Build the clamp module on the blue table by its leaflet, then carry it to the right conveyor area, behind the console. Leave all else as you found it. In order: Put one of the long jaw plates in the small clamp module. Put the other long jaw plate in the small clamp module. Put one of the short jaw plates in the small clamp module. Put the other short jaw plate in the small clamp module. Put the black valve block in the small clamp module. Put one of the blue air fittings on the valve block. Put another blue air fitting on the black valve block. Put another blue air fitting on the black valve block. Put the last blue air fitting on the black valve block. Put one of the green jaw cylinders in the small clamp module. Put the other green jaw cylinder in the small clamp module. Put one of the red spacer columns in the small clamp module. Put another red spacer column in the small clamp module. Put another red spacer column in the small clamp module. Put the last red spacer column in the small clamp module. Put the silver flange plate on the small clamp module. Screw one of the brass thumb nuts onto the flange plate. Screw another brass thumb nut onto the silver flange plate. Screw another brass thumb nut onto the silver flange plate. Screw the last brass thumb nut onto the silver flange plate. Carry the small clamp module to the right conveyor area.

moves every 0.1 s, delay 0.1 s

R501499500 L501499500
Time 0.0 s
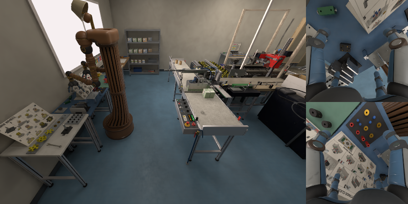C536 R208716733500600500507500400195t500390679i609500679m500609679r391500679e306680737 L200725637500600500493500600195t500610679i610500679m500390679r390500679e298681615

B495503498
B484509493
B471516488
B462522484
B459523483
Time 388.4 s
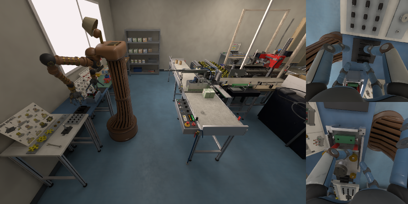C536 R256734678492599492576501435035t500471680i646500658m500526679r354500658e222629774 L244730567500600500439500421066t500542679i543500679m500457679r457500679e265572513

R489500514
R482500505t500501500
R481500495t500498501
R484500486
R492500481m495495499
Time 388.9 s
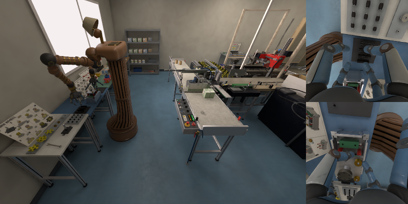C536 R249733679493599491576500435039t500475679i646500658m507533681r354500658e223624776 L245730567500600500439500421066t500542679i543500679m500457679r457500679e265572513

R501500481m494491498
R513500488m495493498
R520500497m498498499
R521499507m499501500
R519499516m501501500
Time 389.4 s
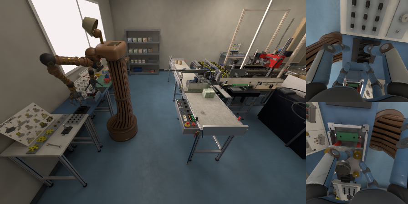C536 R253733674492599492576501435037t500468681i646500658m499525678r354500658e221629770 L244730567500600500439500421066t500542679i543500679m500457679r457500679e265572513

R513500521t500508497
R503500520t500510496
R499500512t500505498
R499500505t500499500
Rt500498501
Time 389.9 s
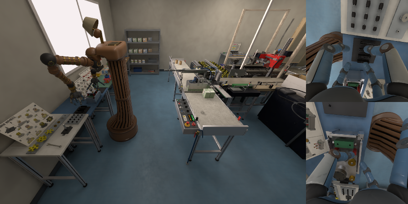C536 R256734682492599491576500435030t500476678i646500658m500525679r354500658e224627777 L245729567500600500439500421066t500542679i543500679m500457679r457500679e265572513

hold
hold
hold
hold
hold
R491500501
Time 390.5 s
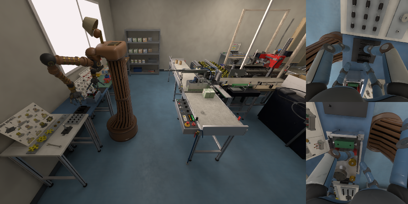C536 R256734682493599492576500435031t500474679i646500658m500525679r354500658e224627777 L245730567500600500439500421066t500542679i543500679m500457679r457500679e265572513

R482500500e498487501
R481499494e495488495
R485499487
R492500482m495495499
R500501481m494491498
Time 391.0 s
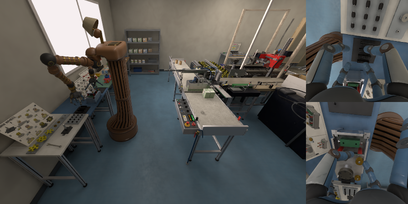C536 R248733678493599492576500435039t500474679i646500658m505532681r354500658e221624773 L245729567500600500439500421066t500542679i543500679m500457679r457500679e265572513

R512500487m495493498
R520500496m498499499
R521499507
R519499516
R512500522t500507497
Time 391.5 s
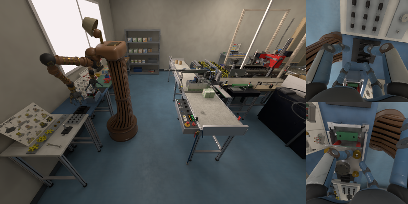C536 R254733675492599492576501435039t500467682i646500658m499525678r354500658e221628771 L244730567500600500439500421066t500542679i543500679m500457679r457500679e265572513

R502501521t500510496
R490500514
R482500505t500501500
R481500495t500499501
R484500486t500498501m499499500
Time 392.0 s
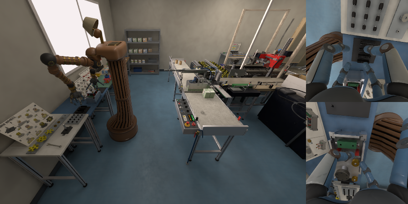C536 R251734681493599491576500435033t500476678i646500658m504529679r354500658e223624777 L245729567500600500439500421066t500542679i543500679m500457679r457500679e265572513

R491500481m495496499e490501480
R501500481m494491498
R513500488m496493498
R520500497m498498500
R521499507m500501500
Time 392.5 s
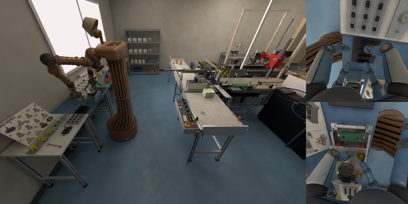C536 R251734673493599492576500435031t500474679i646500658m500524679r354500658e219627768 L244730567500600500439500421066t500542679i543500679m500457679r457500679e265572513

R519499516
R512500521t500507497
R502500520t500510496
R490500514
R482500506t500501500
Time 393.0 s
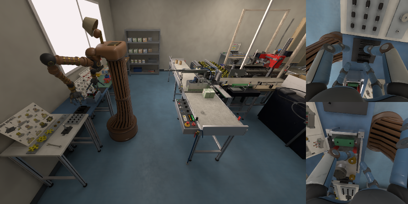C536 R255734681492599491576500435031t500475678i646500658m500526679r354500658e223625776 L245729567500600500439500421066t500542679i543500679m500457679r457500679e265572513

R481500495t500499501
R484500486
R492500481t500499500m495495498
R500500482500498501500m492492498
R509500496500486500500m494493498e493490488
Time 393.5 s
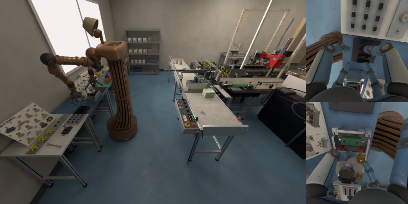C536 R248734675493599492577500436034t500475679i646500658m502528679r354500658e220624770 L245730567500600500439500421066t500542679i543500679m500457679r457500679e265572513

R513500511500472500500m498498500e495473496
R510500512499460500500m499501500e493461492
R505500506499454500500e489455480
R501500502500460500500e490460475
R499500500500470499500
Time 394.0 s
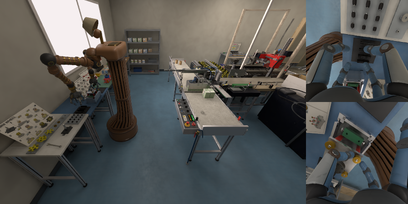C536 R252734678499599489600501496031t500475678i646500658m500526679r354500658e215605762 L245729567500600500439500421066t500542679i543500679m500457679r457500679e265572513

R500500500500484499500
Rt500499501
hold
hold
R501500501500500500500
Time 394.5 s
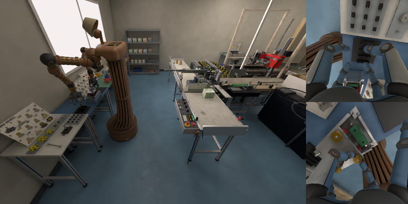C536 R252734677502599489599500516031t500475679i646500658m500526679r354500658e214601759 L244730567500600500439500421066t500542679i543500679m500457679r457500679e265572513

R501500501
Rt500502500m500498500
R502500502t500505500m500496500
Rm500496500
R502500502t500499500m500495500
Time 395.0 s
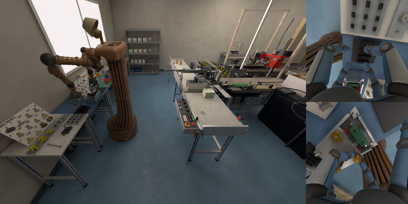C536 R252734677502599489599500516027t500477679i646500658m500524679r354500658e214601759 L244730567500600500439500421066t500542679i543500679m500457679r457500679e265572513

R502500502500501500500t500499500m500495500
R502500502500508500500t500506497m500494497
R502500501500515500500t500518491i496500503m501480488r506500505
R502500501499517500500t500527484i493500506m500468477r508500506
R502500502499518500500t500528482i492500506m499464474r508500506
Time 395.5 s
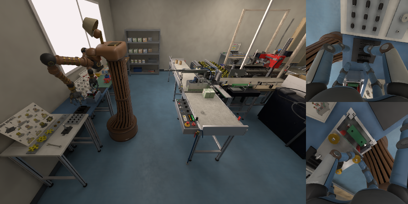C536 R252734677500599489600500501022t500479679i643500660m501520678r357500660e216606764 L244730567500600500439500421066t500542679i543500679m500457679r457500679e265572513

R502500501500518500500i492500506r508500506
R502499500500518500500t500526483i492500506m496465474r508500506
R502499501500518500500t500524485i492500505m494468478r508500505
R502500501500518500500t500523486i492500505m493469479r508500505
R502499501500518500500i492500505m493468478r508500505
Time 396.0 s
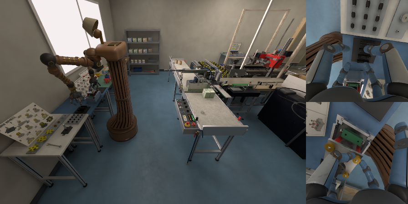C536 R252734678497599489594500467020t500480678i631500669m504519678r370500669e219617770 L244730567500600500439500421066t500542679i543500679m500457679r457500679e265572513

R502499502500518500500t501526483i492500505m493465474r508500505
R502500502500518501500t501526483i491500505m492465474r509500504
R502499501500518501500t501526483m492465475r508500504
R502499501500518500500t501526483i495500502m491465475r506500503
R502499501500518500500e505514503
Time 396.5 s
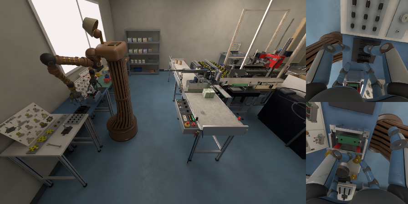C536 R252734678493599491577500437019t500480678i619500676m505519677r382500676e222627774 L244730567500600500439500421066t500542679i543500679m500457679r457500679e265572513

R501499500500518500500t501526483i497500501m489466475
R500499499500518500500t501525484
R499499498500518501500t501524484
R499499498500518501500t502524485
R501500500500498500500t502523485m488467476
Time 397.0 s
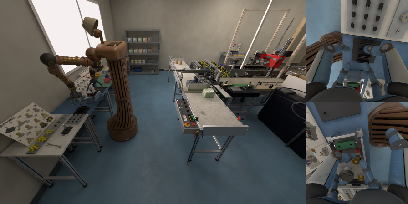C536 R253734678491599495551500414015t500483677i616500677m505517676r385500677e225636775 L245730567500600500439500421066t500542679i543500679m500457679r457500679e265572513

R499499500t502522485m488468476
Rt502522486m491469477
Rt502521486
R496499498499500501500t502521486
Rt502521486m492468477
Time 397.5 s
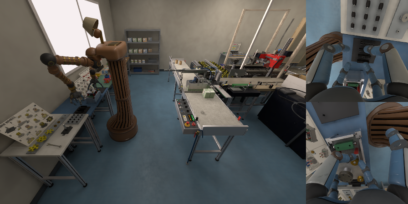C536 R254735679492600495555500417013t500484676i616500677m501517676r385500677e225634775 L245730567500600500439500421066t500542679i543500679m500457679r457500679e265572513

R501500501500500500500t502521486
Rt502521486
R498499499t502519487
Rt502515490m498470477
Rt502514491m499470478
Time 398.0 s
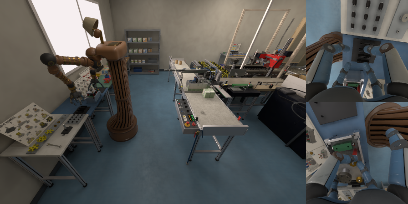C536 R255735679493600495555500416006t500489674i616500677m496514675r383499676e225635775 L245730567500600500439500421066t500542679i543500679m500457679r457500679e265572513

Rt501511493m499477484
Rt501504498m500492496r501500500
Rt500499500m496505502r500499500
Rt500498500m496507503r499500500
Rt500497500m496506502r499500500
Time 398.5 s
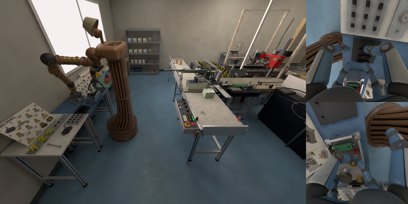C536 R255735680493600495555500416005t500488674i616500677m502513674r383499676e225635776 L245730567500600500439500421066t500542679i543500679m500457679r457500679e265572513

Rt500497500m496505502
R497499498t500493501i505500497m496508502r495500498
Rt500490503i516500491m495511503r484501491
Rt500488503i517500490m497511502r483501490
Rt500491503i521500487m499509502r486501490
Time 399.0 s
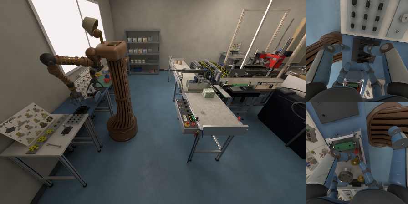C536 R254735679492600495555500416030t500476677i629500670m497526678r369500669e225634775 L244730567500600500439500421066t500542679i543500679m500457679r457500679e265572513

Rt500497502i515500490m502504502r488500491
Ri510500493r490500492
Ri505500496m503501501r492500494
hold
R500500500500496501500m502499500
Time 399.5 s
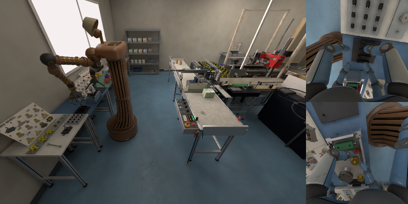C536 R254735679492600495555500416037t500473679i645500658m500530679r355500659e225634775 L244730567500600500439500421066t500542679i543500679m500457679r457500679e265572513

R496498498499478502500i501500499m500498500r498500498
R492496496498460502500
R493496497499452501500
R498498500500450500500
R499499501500451500500e486446474
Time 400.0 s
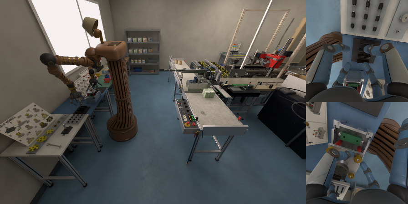C536 R251734677496599489596501473036t500473679i645500659m500528679r356500659e218614768 L244730567500600500439500421066t500542679i543500679m500457679r457500679e265572513

R500499502500455500500
R500499502500472499500
hold
hold
hold
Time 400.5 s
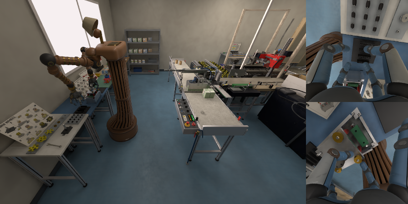C536 R251734677502599488599500517036t500473679i645500659m500528679r356500659e215600760 L244730567500600500439500421066t500542679i543500679m500457679r457500679e265572513

hold
R501499500
Rt500505500m500494500r498500498
R501500501
R501500502t500505500m500493499
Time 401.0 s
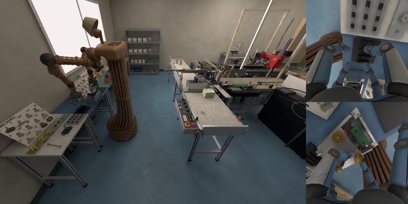C536 R251733677502599488599500516029t500476679i645500659m500525680r357500660e215600760 L244730567500600500439500421066t500542679i543500679m500457679r457500679e265572513

Rt500505500m500499499
Rt500505500
Rt500505500
Rt500504498i501500499m501491496
Rt500513492i498500501m501475487r501500500
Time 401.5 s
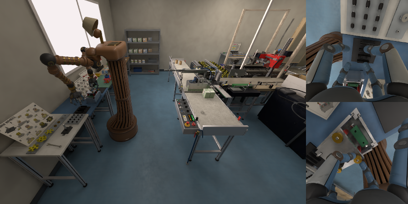C536 R251733677502599488599500516024t500482679i644500659m500525680r357500660e215600760 L244730567500600500439500421066t500542679i543500679m500457679r457500679e265572513

R501500501500503501500t500522485i495500505m501462476r504500503
R501499501500510501500t500525483i492500506m501460472r507500506
R501499501500516500500i493500506m500460472r506500504
R501499501499517500500i492500506r505500503
R501499502499517500500i492500505m497461472r504500503
